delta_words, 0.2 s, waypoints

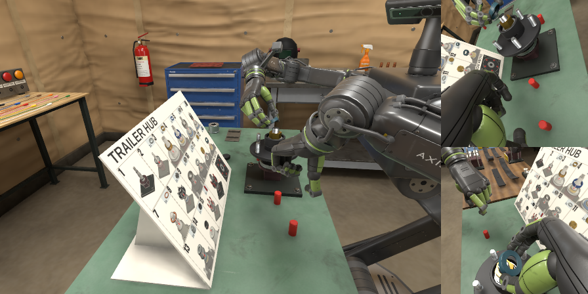R 135 232 660, 48 76 -45, -68 0 -73, 33, tips 15 23 124, 24 71 125, 6 71 125, -10 40 59, -21 39 53. L 153 290 424, 0 100 1, 31 1 -95, 28, tips 16 -17 107, 16 -76 107, 6 -44 74, -10 -40 66, -22 -39 59. Base. Camera 423, -1 43 90, 100 2 0

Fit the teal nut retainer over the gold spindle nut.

R right 2 up 2 near 3 tipaway 6 cw 3 tipleft 4 close 15t501510498i499495499m500495499r500500499l500501499 L right 0t500501500i500501500m500500500r500500500l500500500 B500500500
